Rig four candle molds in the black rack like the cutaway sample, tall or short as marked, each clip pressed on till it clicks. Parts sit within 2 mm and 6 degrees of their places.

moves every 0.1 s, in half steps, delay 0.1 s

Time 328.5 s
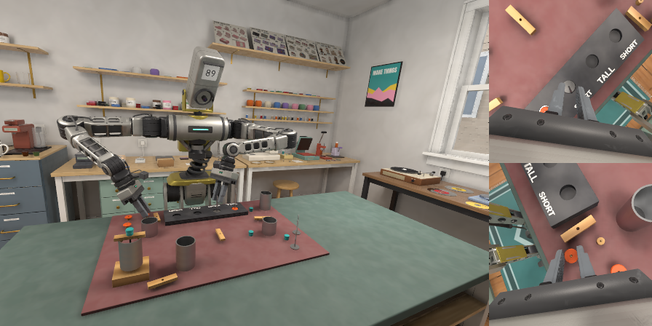C513 R414598448549587507514500401024e328523477 L478587463479594472420500560022e554524511

R525414507e497498505 L518414488500496500500e508450510
R553412512e512490478 L544420472500490500504e513452522
R584432520 L575450449500484500500
R609460524 L598480435500478500500
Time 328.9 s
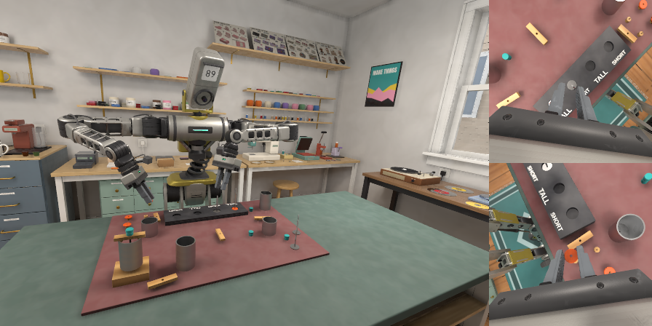C513 R419583450549587507514500401024e328522476 L483573460481594471418500557026e555517513

R619482527 L605494430500476500500
R620496529e600472404 L605500432500476500500
R620500529e616476412 L605500432500476500500
R617500528e623480427 L605500430500476500500
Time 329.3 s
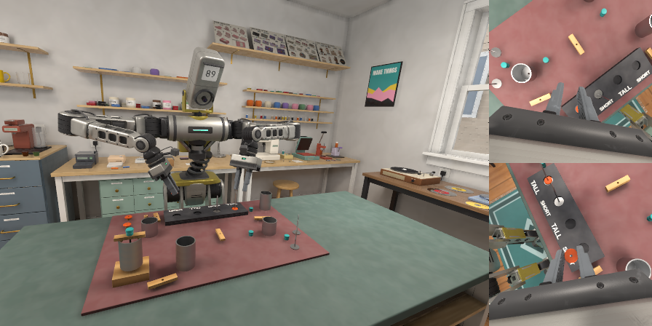C513 R443578455549587507514500401024e345516457 L504570446485594469410500543026e559517519

R611500527e619486442 L605500430501476498500
R591500522e601492460 L603500432499478498500
R562500514e566496478 L603502432498478499500
R536500505 L600506435498478499500
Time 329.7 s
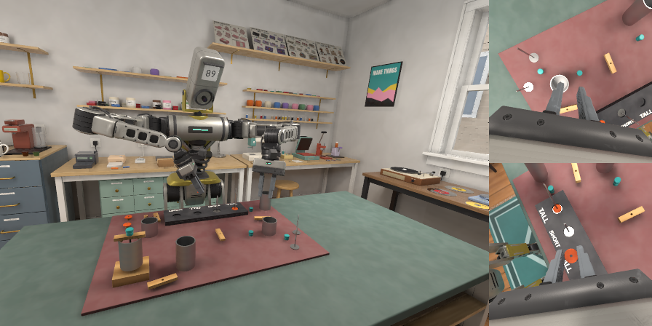C513 R466578461549587507514500401024e370513444 L527570432491594467404500527026e558517517

R520500503 L590510439500482500500
R510500501 L571512450499486498500
L546516467499492498500
L525514482
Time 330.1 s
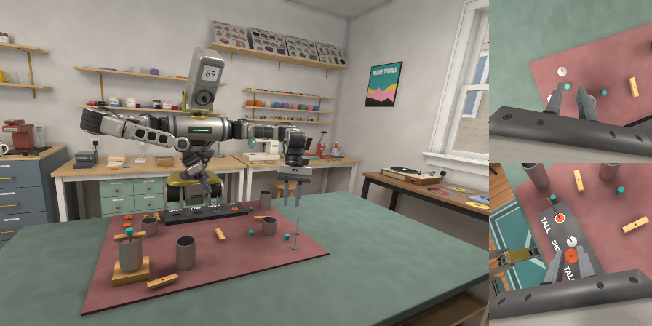C513 R471578462549587507514500401024e376512442 L546572419495594466401499514026e553520510

L513508489
L505504495
hold
hold
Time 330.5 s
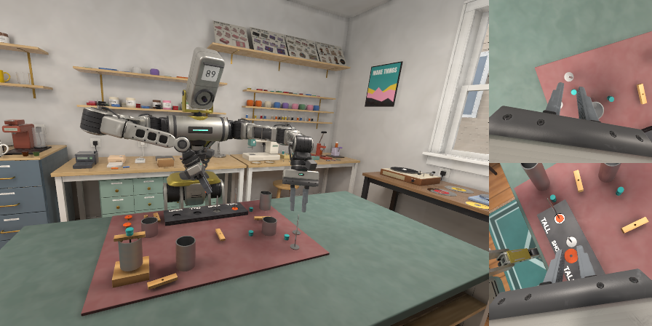C513 R471578462549587507514500401024e376513442 L550574416496594466401500512026e551521507

R515504504
R531506506
R540508506
R538508506
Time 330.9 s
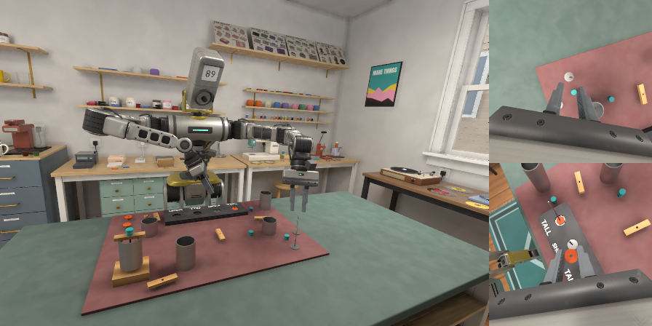C513 R474579463549587507514500401024e380513441 L550574417496594466401500512026e551521508

R526506505
R514504502
R506506500
R502512501 L501502498
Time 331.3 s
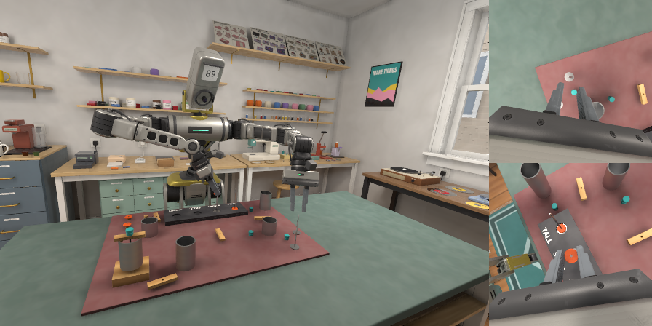C513 R480580464549587507514500401024e386514441 L550574417496594466401500512026e551521508

R499520502 L500514492
R500528500 L498528485
R500542500 L497538481
R500554500e505528497 L497538479
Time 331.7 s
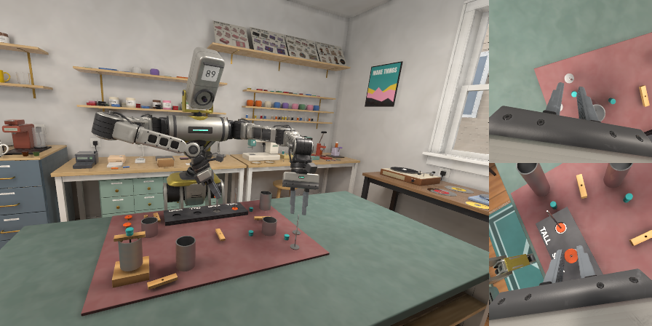C513 R480585464549587507514500401024e387518440 L549578414496594466401500512026e548524505

R498554499e507526498 L498532483500498500500
R498546499e509522498 L499522489
R500532500 L500512494
R500520500 L499508496
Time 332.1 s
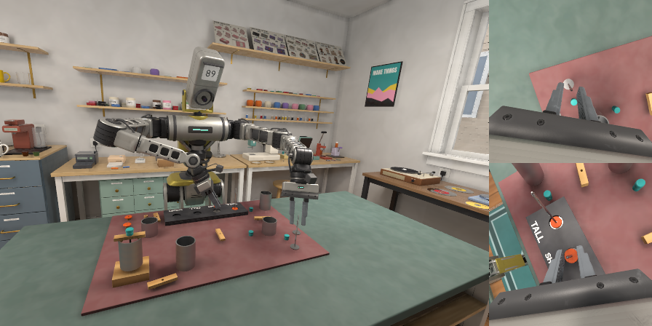C513 R480595464549587507514500401024e388522440 L549583411496594466401500511026e545526502

hold
L500502500
hold
L500500500500500500474
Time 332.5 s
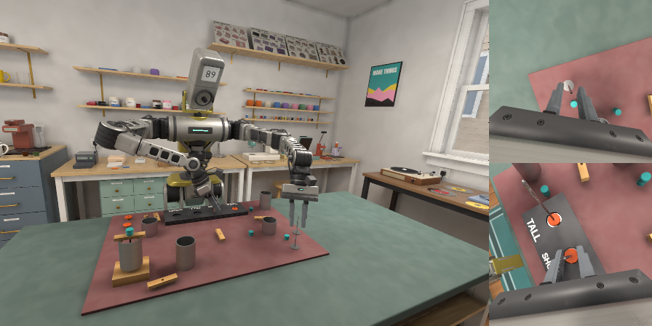C513 R480597464549587507514500401024e389523440 L549584411496594466401500512026e544527501

hold
hold
hold
hold
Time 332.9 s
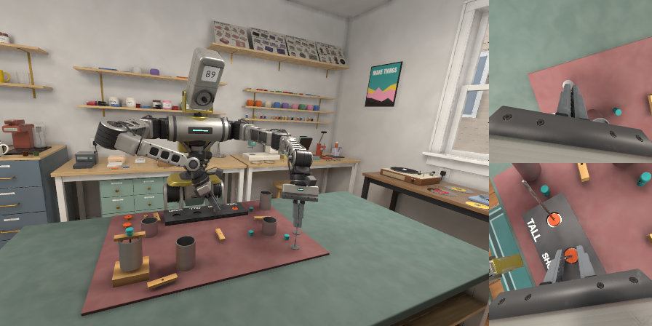C513 R480597464549587507514500401024e389523440 L549584411496594466401500512003e544527501

hold
R500500500500500500514
R500500500500500500511
hold
hold
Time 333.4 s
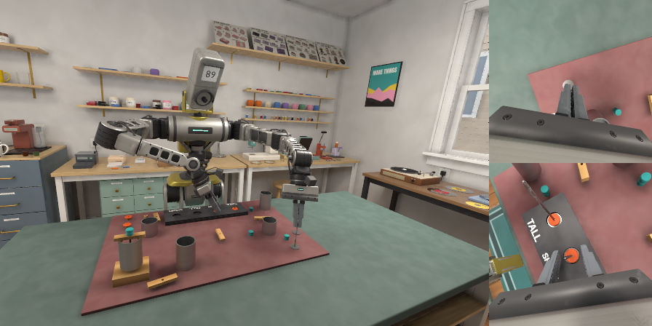C513 R480597464549587507514500401035e389523440 L549584411496594466401500512003e544527501

R500490500 L500488500
R500470500 L500468500
R500442500 L490442508500502500500
R500412500 L470420519500504500500
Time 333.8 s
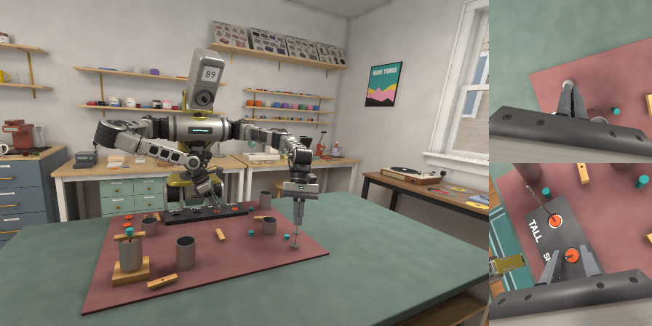C513 R480593464549587507514500401035e388520440 L549580411496594466401500512003e546524502

R483406494501500498500e463444507 L443424535500506500500
R456424480501500496500 L417452551502508501500
R426460466502500494505 L399482562502510501500
R408496457502500492500 L392496565502510501500
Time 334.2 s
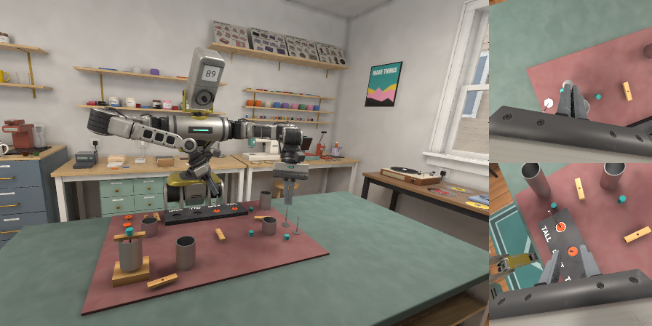C513 R476577462551586507514500401035e380512442 L538567418495594466401501516003e551518508

R399518453502500492497 L392502567501510502500e517486523
R395524452500498492500 L392502565501512502500
R395524452500498492500 L392502565501512502500
R395524452502500492500 L392502567502510501500
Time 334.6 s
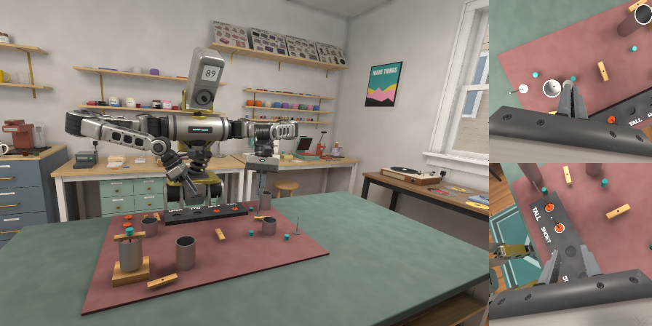C513 R455578452556583508514500401038e354517450 L515566431492594466403500523003e555515513

R395522450502500494500 L390502566500510500500
R397522452500500494500 L392502565500512500500
R397524452500500492503 L392504565502512501500
R395524452502498492500 L394508565502510501500e468490465
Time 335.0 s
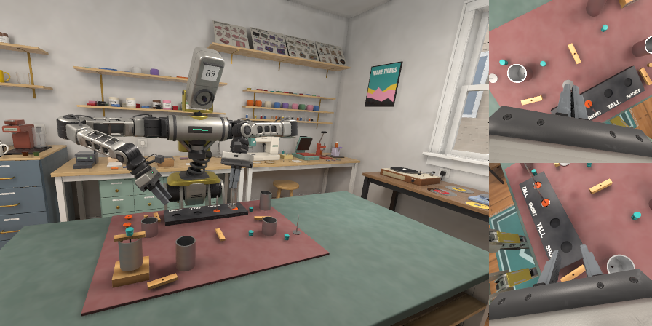C513 R433583442560579509514500401038e336522466 L492567445490594467405501531003e553513510

R399522453502498494500 L399516561500508500500e463490461
R410518458500500494500 L407526554500506500500
R428516467500500494500 L426530545501504502500
R450512477 L451526531
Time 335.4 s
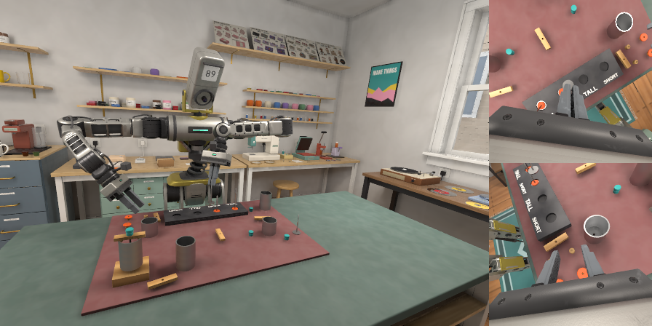C513 R412587432565576509514500401041e328524476 L471570458488594468407501536003e544512502

R471506486500500500504 L473518516
R486502492500500500500 L488512507
R493502496500500500497 L495506505
hold
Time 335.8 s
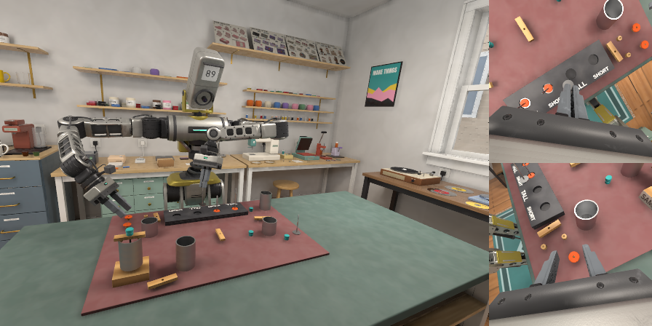C513 R404589429566574510514500401045e327524478 L464574463487594468407500537003e540514498

hold
hold
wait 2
L495506486
R502504501 L489514472
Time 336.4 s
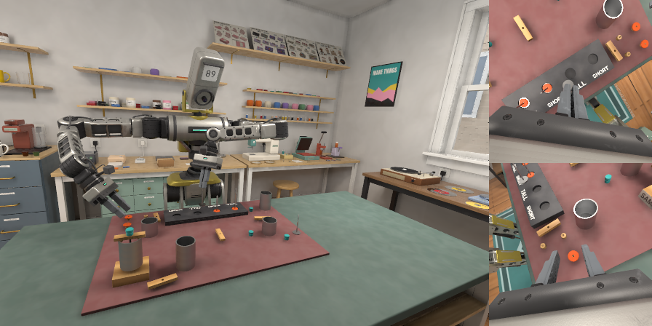C513 R404589428566574509514500401042e327524478 L463575463487594468407500537003e540514498

R506522500 L486518467
R510542501 L487516470
R510544503 L492512477498500499500
R505536503 L495508488
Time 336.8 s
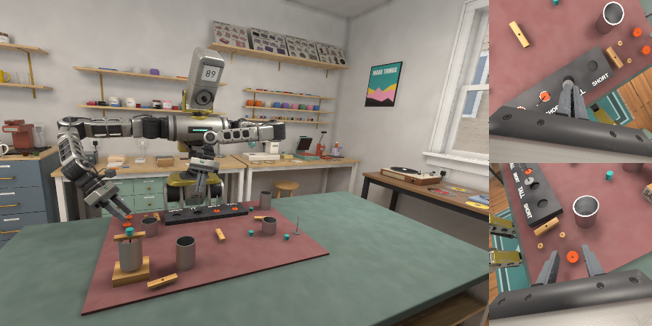C513 R405593428566574509514500401042e328524476 L461578457487594469407500537003e536517495

R502524501 L499510498
R500514500 L500514500
R500506500 L501516498
L500512500
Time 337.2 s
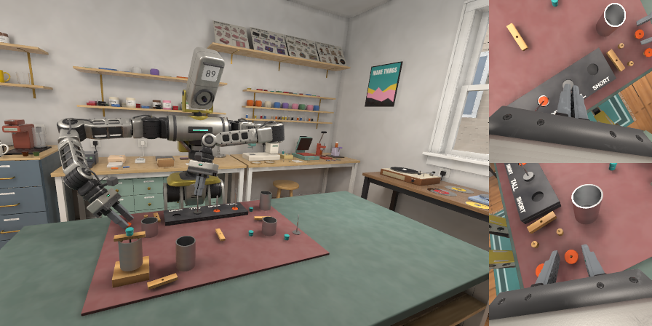C513 R406599429566574509514500401042e330526474 L460580455487594468407500537003e535518494

L500508500
hold
hold
R500500500500498500479
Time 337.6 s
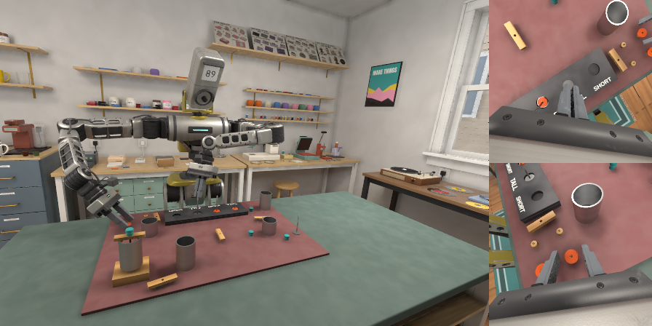C513 R406599429566574509514500401042e330526474 L460582455487594468407500537003e535519494

hold
hold
hold
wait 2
L500500500500500500519
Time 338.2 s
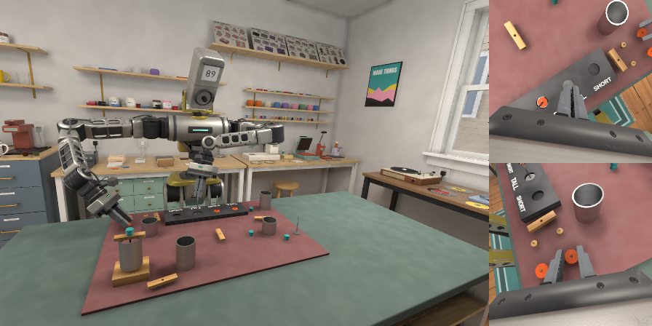C513 R406599429566574510515500401024e330526474 L460582455487594468407500537003e535519494

hold
hold
hold
R500490500 L500488500
R500472500 L500466500
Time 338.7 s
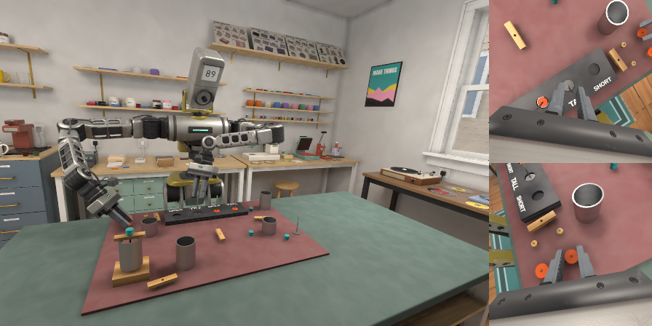C513 R406599429566574510515500401024e330526474 L460582455487594468407500537022e535519494

R504446501 L509438498
R509418504 L526412496
R524404512500496500500 L556418490500500500504
R545406524500492500500 L593452485e562474555
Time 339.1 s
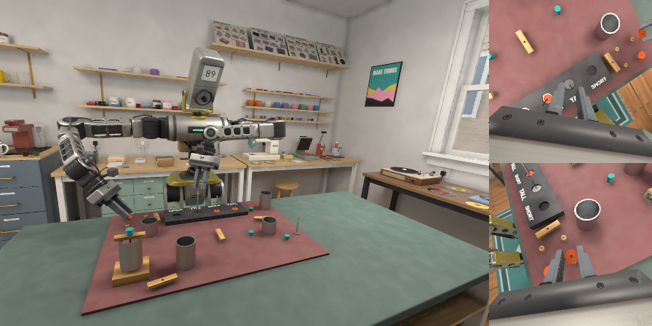C513 R407589429566574510515500401024e328524477 L463570455487594468407500537022e538513496

R569426535500488500500 L617484479e570494566
R588452544500484500500e522486462 L625496479e568510572
R597474548501482498500 L627500480501500498503
R601488549501482498500 L627502480
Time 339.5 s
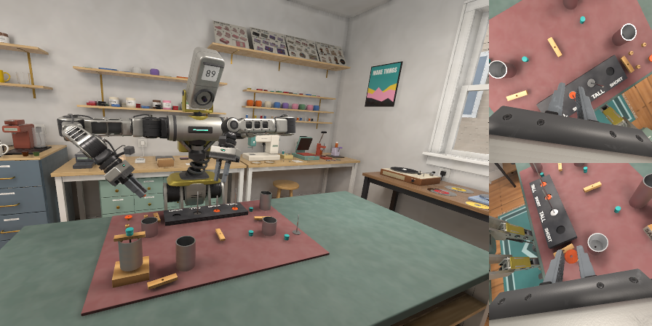C513 R420573436565575515523500403024e330522474 L485563451487594468407500537026e552511510

R596498550501482498500 L625502479500500500500
R587500546500484500500 L625500479
R569500535500488500500 L625504479
R545500524501492498500 L625510479501500498504
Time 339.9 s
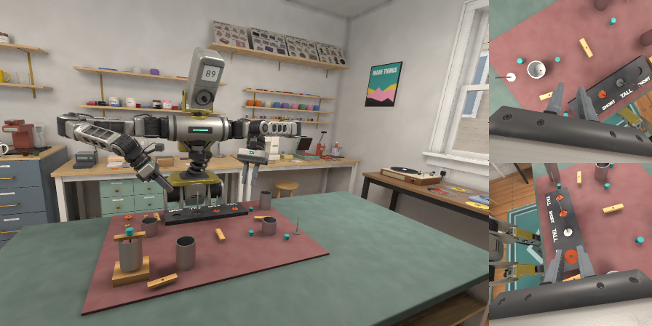C513 R442571447562575524536500407024e342520459 L515563446487594468407500537025e562516525

R526500513501496498500e516492486 L621522480
R513500507500498500500 L619534481500500500497
R507500504 L612546482
L602556483
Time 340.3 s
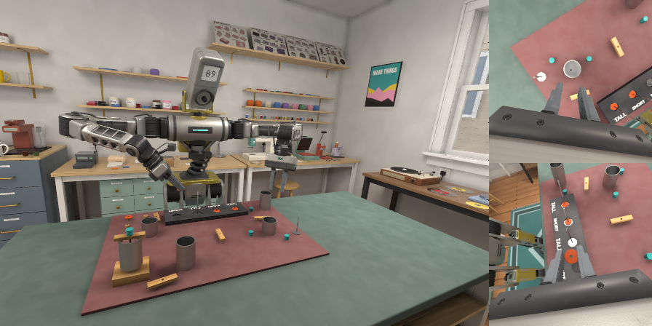C513 R447571450562574526539500408024e345519457 L541569442487594468407499537026e564520530

L578552485e499516496
L552538491
L531522494
L515514498
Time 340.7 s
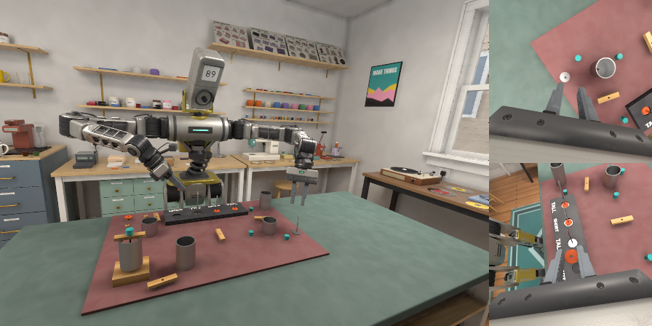C513 R447571450562574526539500408024e345519456 L555578440487594468407499537026e564523529

L507506498
hold
hold
hold
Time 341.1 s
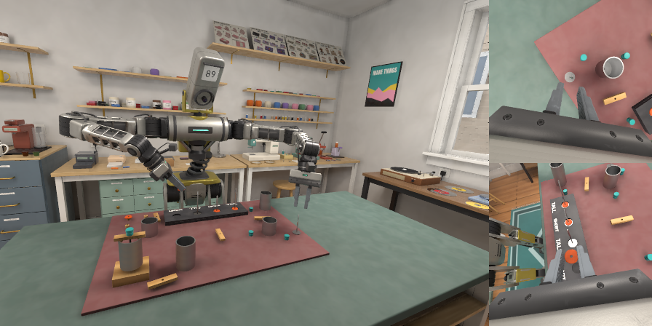C513 R447571450562574526539500408024e345519457 L558580439487594468407500537026e564524529

hold
R523502508 L500500500
R547506518
R561508526
R561508528
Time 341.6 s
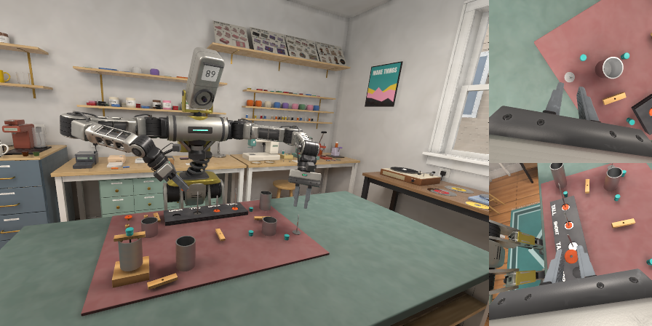C513 R452572452562574526539500408024e349518454 L558580439487594468407500537026e564524529

R544504520
R524502510
R510506503
R504512501
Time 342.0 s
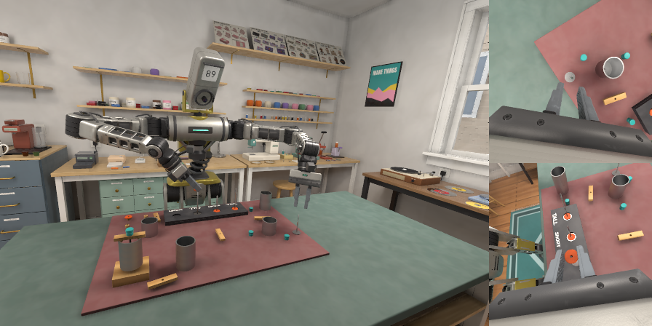C513 R462573456562574526539500408024e357518449 L558580439487594468407500537026e564524529

R500520500
R498528499 L500502500
R498542499e509512496 L498514493
R500554500e508516494 L493528486
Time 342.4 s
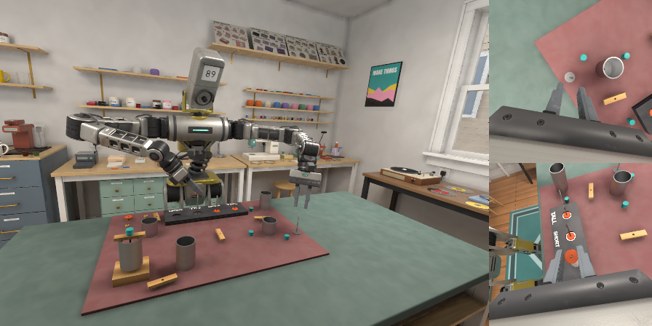C513 R462577456562574526539500408024e358520448 L558580439487594468407500537026e564524529

R500560500e509524496 L491538481
R500560500e512524495 L492538481
R500556500 L493532486
R500546500 L497522489
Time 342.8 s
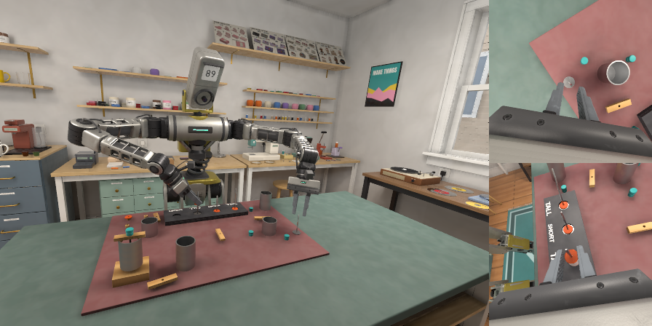C513 R462589456562574526539500408024e360524447 L556587436487594468407500537026e562526525

R500530500 L498512493
R500516500 L499508496
R500508500
hold
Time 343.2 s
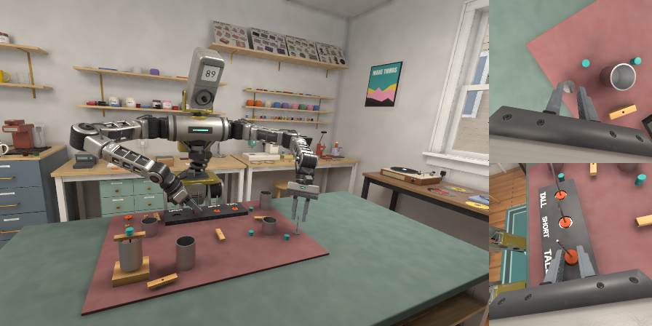C513 R462596456562574526539500408024e362527447 L556590434487594468407500537026e561528523

hold
L500498500500500500474
hold
hold
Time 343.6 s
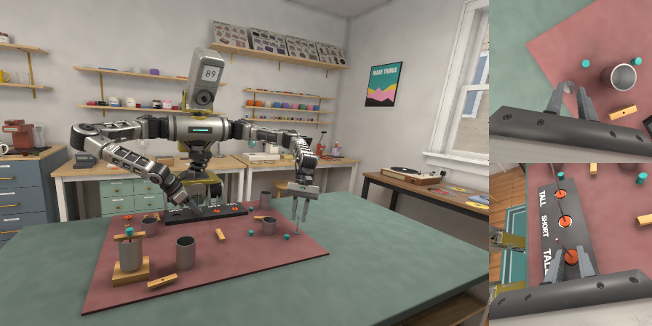C513 R462597456562574526539500408024e362527447 L556590434487594468407500537003e561528523

hold
hold
hold
R500500500500500500515
R500500500500500500511
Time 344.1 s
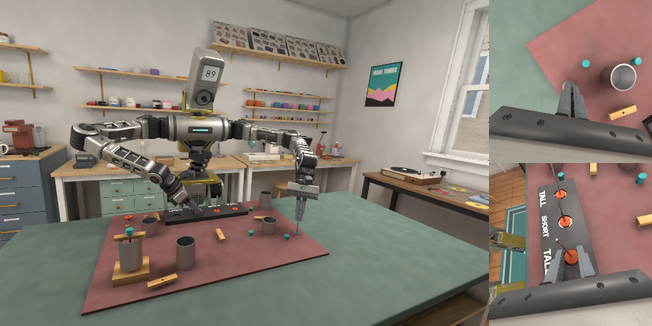C513 R462597456562574526539500408025e362527447 L556590434487594468407500537003e561528523

hold
hold
R500488500 L500488500
R500470500 L499468502
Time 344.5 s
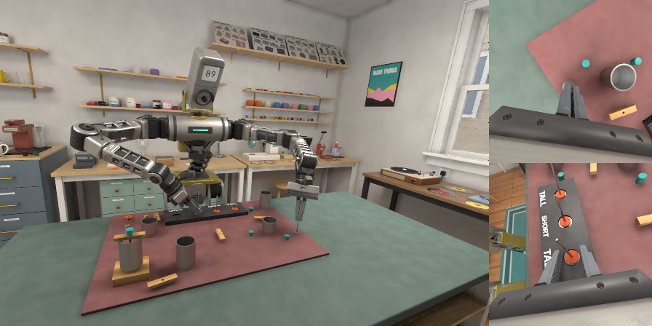C513 R462597456562574526539500408035e362527447 L556590434487594468407500537003e561528523

R498442499 L498436501
R499414502 L498406501
R494394500 L485386502500502500500
R484390498e475452516 L465386505
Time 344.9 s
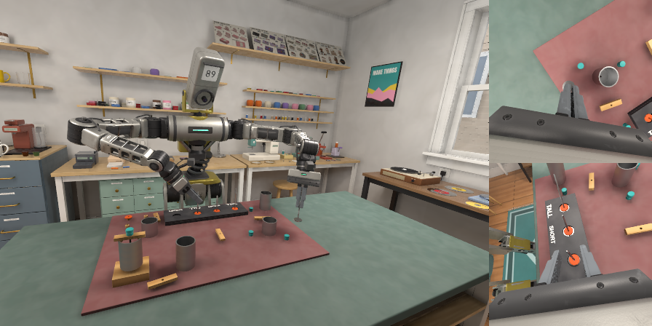C513 R462579456562574526539500408035e358520448 L554572434487594468407500538003e562521524

R459422491499500504504 L437402510501504498500
R422478482496498507500 L411430516500508500500
R395524477497498510500 L389458521500508500500
R386540476497500510500 L378480522502508501500
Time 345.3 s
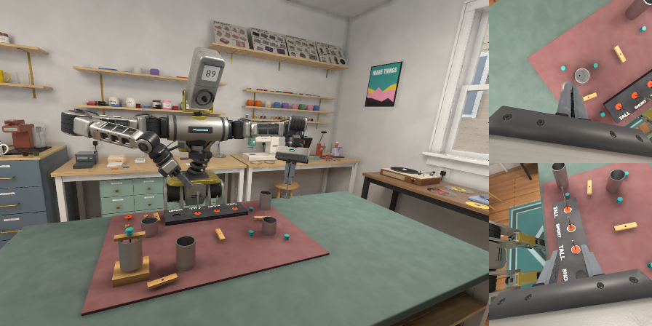C513 R447571453558577524539500408039e346517456 L537556437486594468409501541003e562514524

R388542477497500510500 L376496523502510501500e488482482
R389542475495500511500 L376502523499510502500
R387544475495500511504 L376502523499508502500
R387544475497500512500 L376500523500508500500
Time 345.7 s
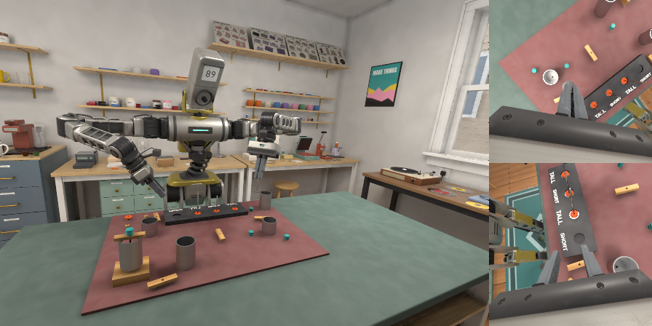C513 R426579448554581522539499408039e335521467 L514555442484594469412501547003e559511521

R393540476497500510500 L376500523502510501500
R402536479496500509500 L376500523502510501500
R422528482496500507500 L377500521500508500500
R447520488498498506500 L376500523499508502500
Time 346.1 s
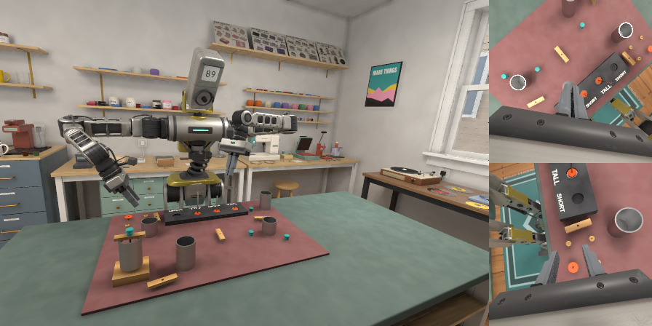C513 R404587443548585520539499408043e327523479 L487555447483594471415500552003e552509511

R469512492499500504503 L376502523499510502500
R485506496 L378506522500510500500e430480444
R492502498499500502500 L385524522500508500500e425492445
R496502499 L398554519500506500500e430514451
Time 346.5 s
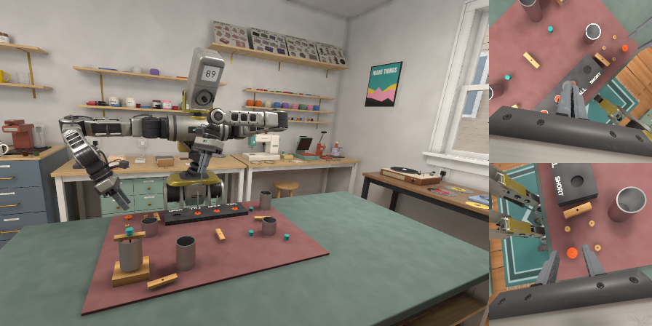C513 R398589442547586519539500408043e325523482 L461556452481594472418501558003e539505499

R500502500500500500495 L424580515499506502500
L454594509
L480586505
R500498500500500500505 L496564501
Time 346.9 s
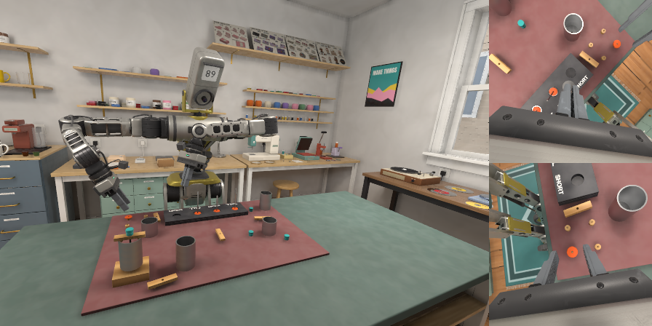C513 R398589442546586519539500408046e325523482 L447573454480594473420500560003e527511490

R500500500 L500538500
L500520500
L500510500
hold
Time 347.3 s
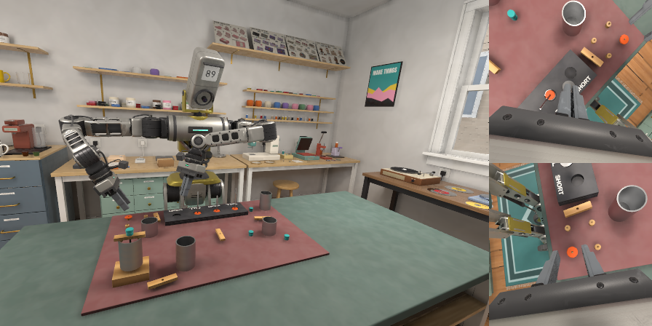C513 R398589442546586519539500408041e325523482 L447581454480594473420500560003e526517489

hold
hold
L493506488
R502502501 L484512475
R506522502 L479516470
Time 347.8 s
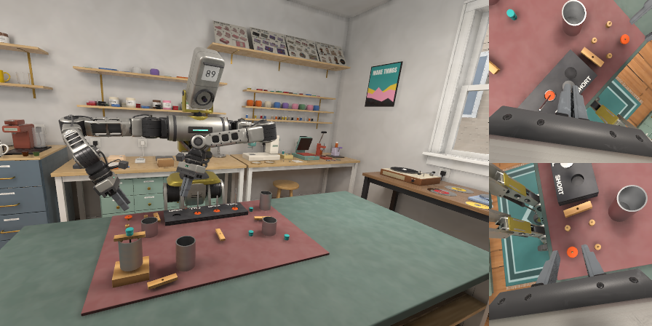C513 R398589442546586519539500408041e325523482 L446582453480594473420500560003e524518488

R509542504 L480514472
R509544504 L487510480
R505536503 L492506490
R501524502499500502500 L497510495
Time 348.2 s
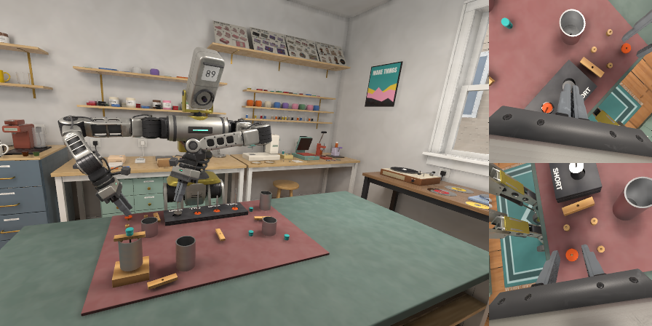C513 R400596443546586520539500408041e326524480 L442585448480594473420500560003e520520487

R500514500 L498514499
R501506498 L500516500
R500502500 L500514500
hold
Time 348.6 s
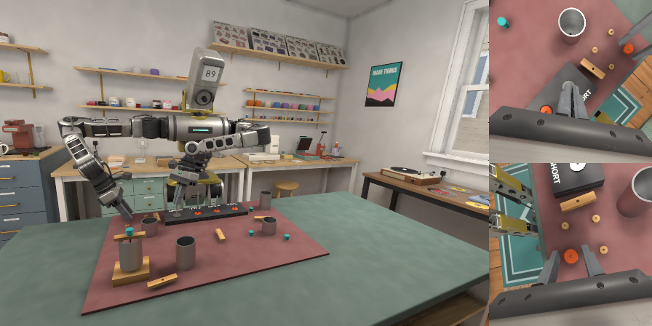C513 R400600443546587520539500408041e327524478 L442587447480594473420500560003e519521486

hold
R500500500500500500479
hold
hold
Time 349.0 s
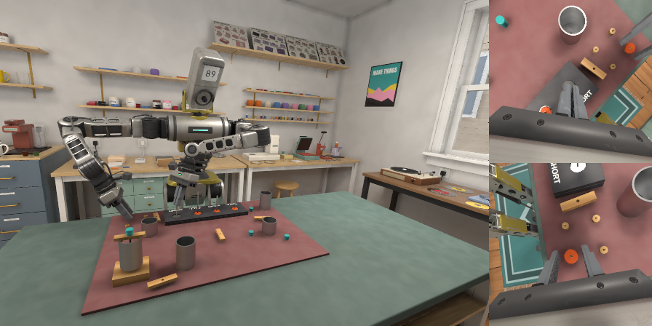C513 R400600443546587520539500408027e327524478 L442588447480594472420500560003e519522486

hold
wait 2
L500502500500500500520
hold
hold
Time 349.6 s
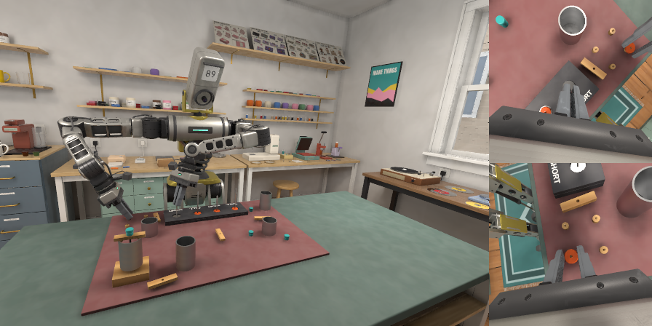C513 R400600443546587520539500408025e327524478 L442588447480594472420500560020e519522486

hold
R500488500 L500488500
R500466500 L500470500
R510438501 L511446499
